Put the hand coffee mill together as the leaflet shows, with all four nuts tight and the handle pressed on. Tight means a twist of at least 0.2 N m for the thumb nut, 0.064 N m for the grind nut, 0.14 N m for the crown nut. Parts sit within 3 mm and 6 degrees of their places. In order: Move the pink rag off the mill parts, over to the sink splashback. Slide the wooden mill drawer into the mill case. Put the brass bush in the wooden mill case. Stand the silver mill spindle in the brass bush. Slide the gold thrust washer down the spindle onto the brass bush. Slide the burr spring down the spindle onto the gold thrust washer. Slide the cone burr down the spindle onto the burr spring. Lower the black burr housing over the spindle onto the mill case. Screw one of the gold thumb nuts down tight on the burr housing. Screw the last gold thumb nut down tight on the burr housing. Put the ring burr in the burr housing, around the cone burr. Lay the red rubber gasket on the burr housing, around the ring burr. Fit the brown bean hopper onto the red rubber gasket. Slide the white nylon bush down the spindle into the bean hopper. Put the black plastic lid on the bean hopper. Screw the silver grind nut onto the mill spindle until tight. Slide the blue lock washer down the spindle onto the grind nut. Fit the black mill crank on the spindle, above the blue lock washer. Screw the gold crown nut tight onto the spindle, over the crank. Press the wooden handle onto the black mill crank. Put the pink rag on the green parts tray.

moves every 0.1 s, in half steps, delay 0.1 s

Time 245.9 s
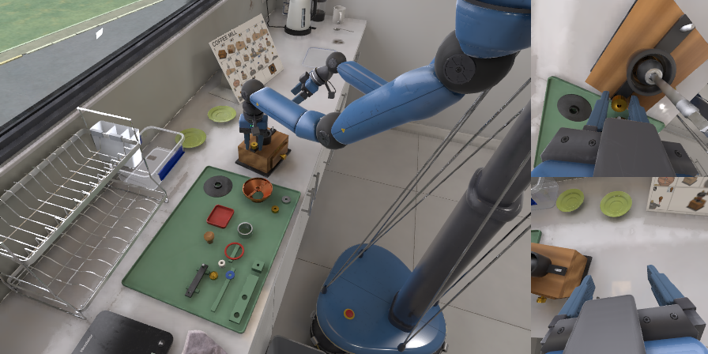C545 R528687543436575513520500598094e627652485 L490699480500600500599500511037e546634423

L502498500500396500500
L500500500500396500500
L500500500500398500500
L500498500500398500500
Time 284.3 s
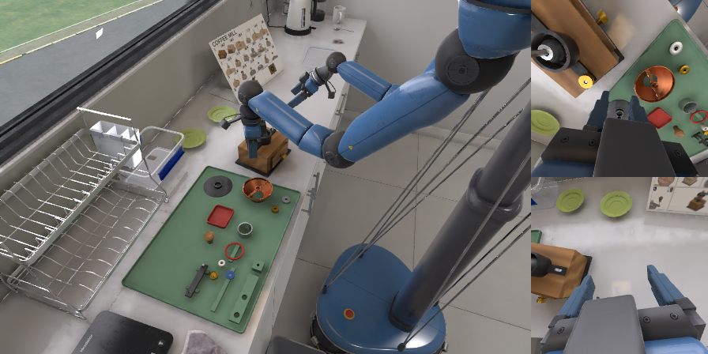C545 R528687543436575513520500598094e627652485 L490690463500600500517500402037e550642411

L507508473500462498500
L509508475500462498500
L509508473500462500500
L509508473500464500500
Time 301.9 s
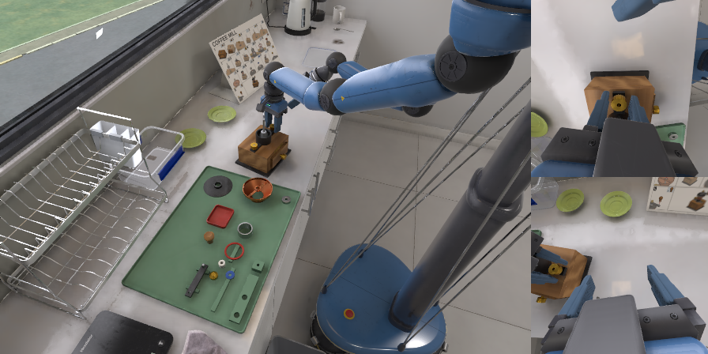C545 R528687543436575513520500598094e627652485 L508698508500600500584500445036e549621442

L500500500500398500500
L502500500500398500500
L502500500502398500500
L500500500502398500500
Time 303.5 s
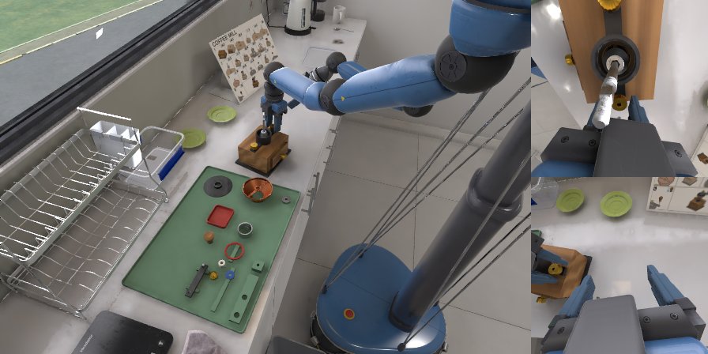C545 R528687543436575513520500598094e627652485 L508698508499600500425499566036e549621442

L502500500500398500500
L500498500500402500500
L500498500502420500500
L500500500502442500500
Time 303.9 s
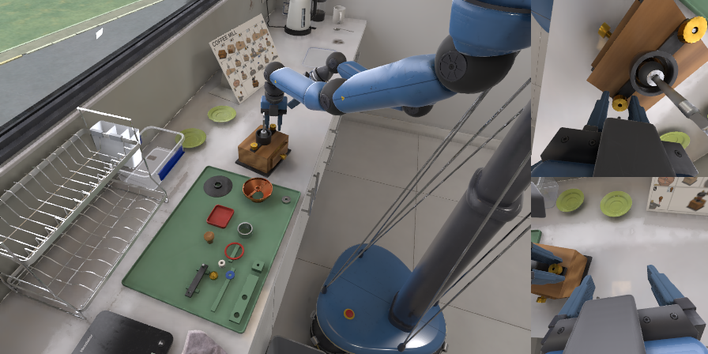C545 R528687543436575513520500598094e627652485 L508698508500600500401499489036e549621441

L500500500500470500500
L500498500500490500500
hold
hold
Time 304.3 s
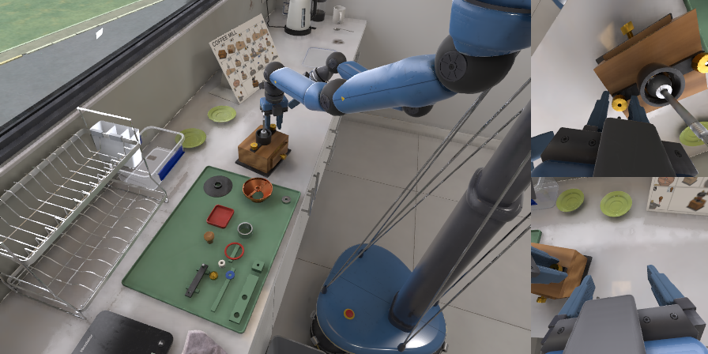C545 R528687543436575513520500598094e627652485 L508698508499600500405500469036e549621441

L498500500
L498500498500500500464
hold
hold
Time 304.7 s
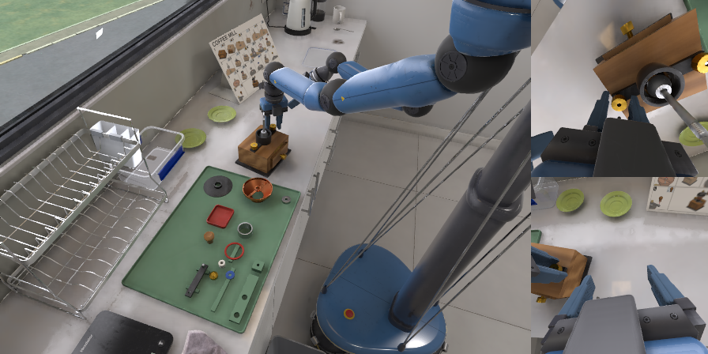C545 R528687543436575513520500598094e627652485 L508698508499600500405500469036e549621441

hold
hold
hold
L500500500500504500500
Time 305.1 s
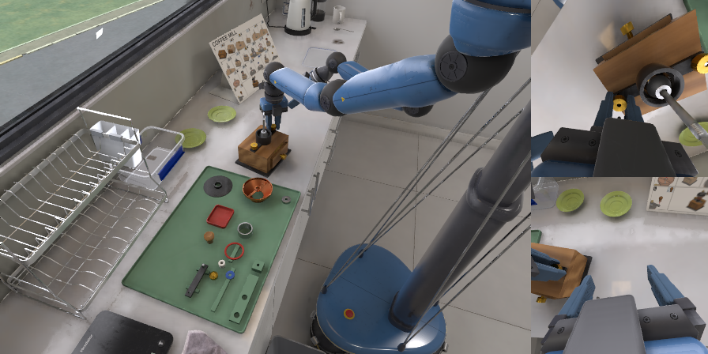C545 R528687543436575513520500598094e627652485 L508698508500600500405500469024e549621441

L500500500500522500500
L500500500500544500500
L500500500500570500500
L500500500500590500500
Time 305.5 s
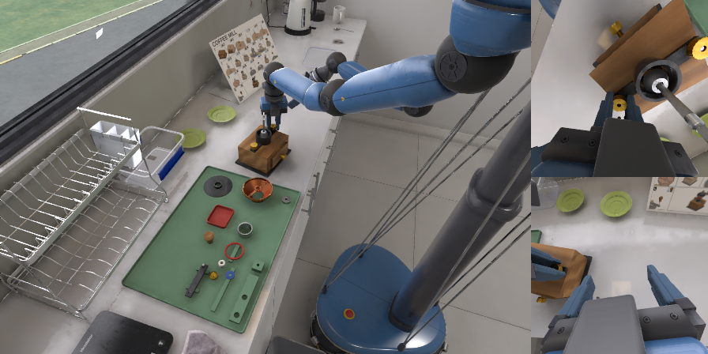C545 R528687543436575513520500598094e627652485 L508698508500600500400500493024e549621441

L500500500500600500500
L500500500500602500500
L500498500500602502500
L500498500500600502500
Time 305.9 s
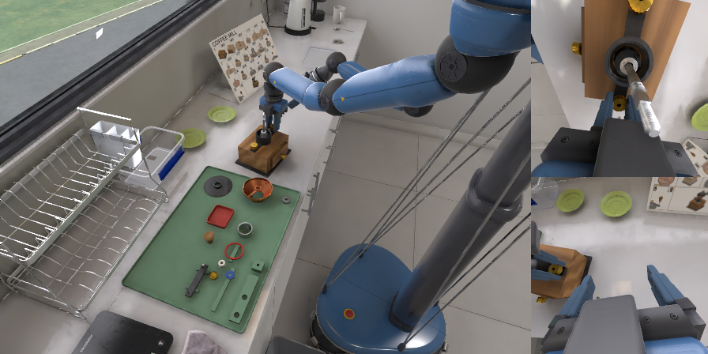C545 R528687543436575513520500598094e627652485 L508698508500600501422500563024e549621441

L500500500500600502500
L500500500500602500500
L500500500500602500500
L500500498500600502500
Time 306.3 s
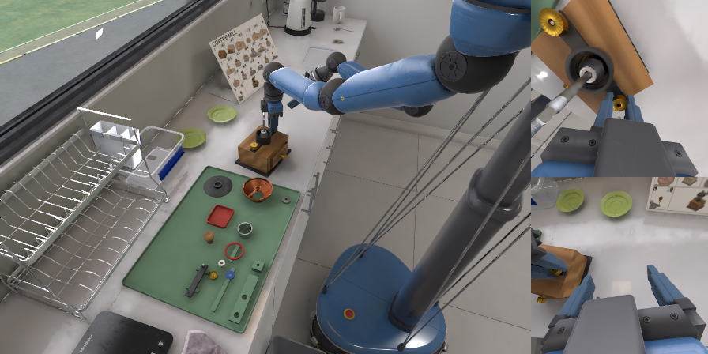C545 R528687543436575513520500598094e627652485 L508698508500600501487499599024e549620442

L500500498500600502500
L500500498500602500500
L500500498500602502500
L500500498500600502500
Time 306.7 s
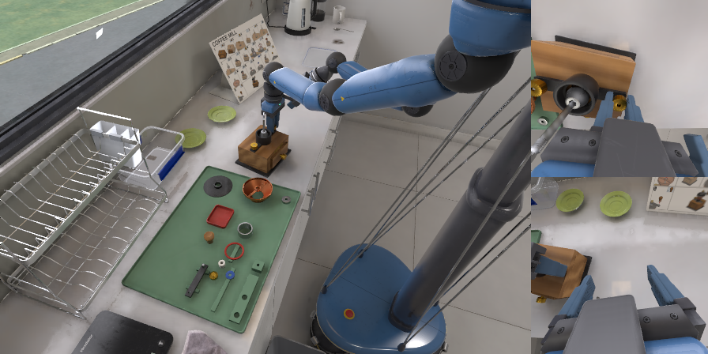C545 R528687543436575513520500598094e627652485 L508698508500600501560499580024e549621441

L500498498498600502500
L500498498498602502500
L500498498500602502500
L500498498500600502500
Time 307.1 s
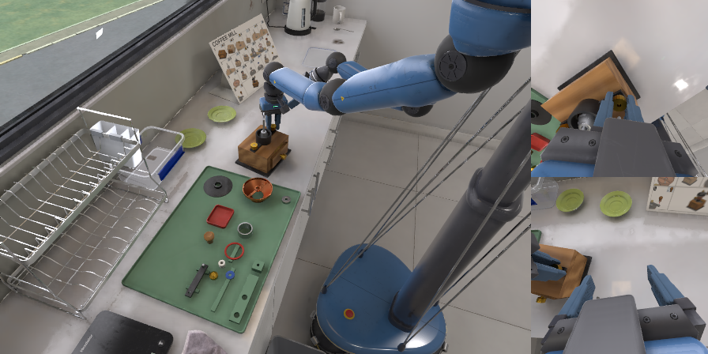C545 R528687543436575513520500598094e627652485 L508698508500600501599500516024e549621441

L500498498500600502500
L500498498500600502500
L500498498500602502500
L500498498500602502500
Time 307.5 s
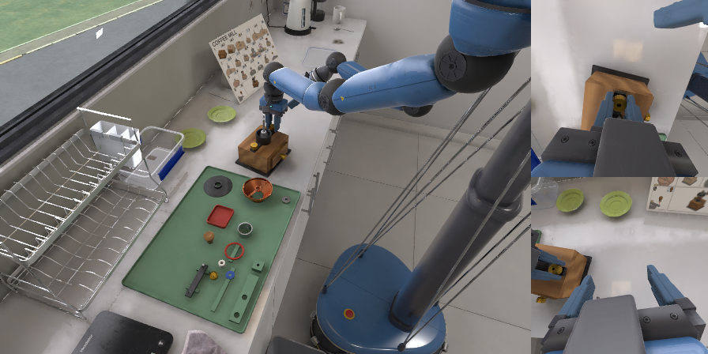C545 R528687543436575513520500598094e627652485 L508698508501600501583500444024e549621441

L500498498500602502500
L500498498500600502500
L500498498500600502500
L498498500500602502500
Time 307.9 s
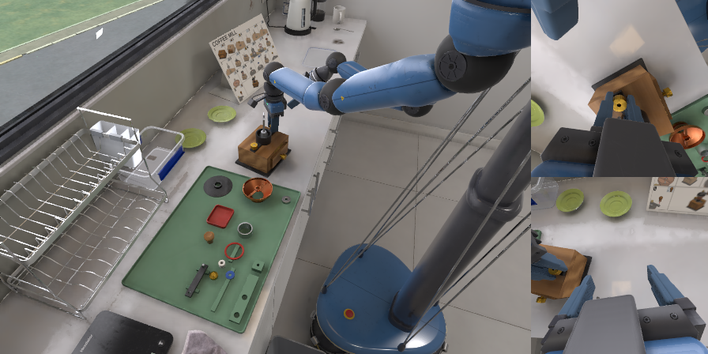C545 R528687543436575513520500598094e627652485 L508698508500600500521500402024e549621442

L498498500500602502500
L498498500500598500500
L498498500500580500500
L498498502502556502500
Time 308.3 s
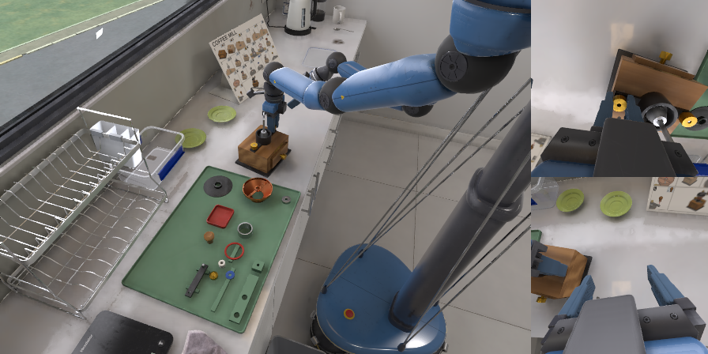C545 R528687543436575513520500598094e627652485 L508698508500600500449500414024e549620442

L498498502502530502500
L498498502500510500500
hold
hold
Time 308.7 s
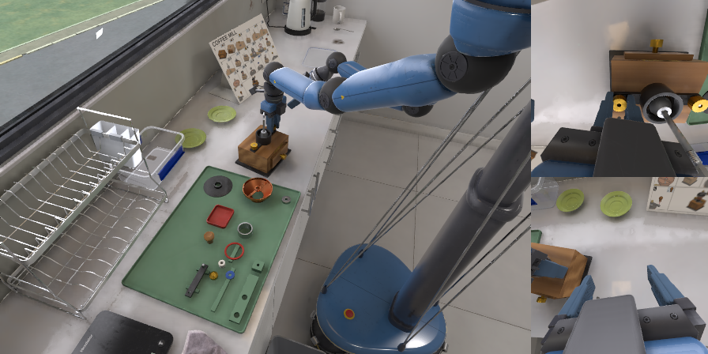C545 R528687543436575513520500598094e627652485 L508698508500600500433500426024e549620442

L498498502500500500514
L498498502502500502513
hold
L500498500500498500500
L502500498500496500500
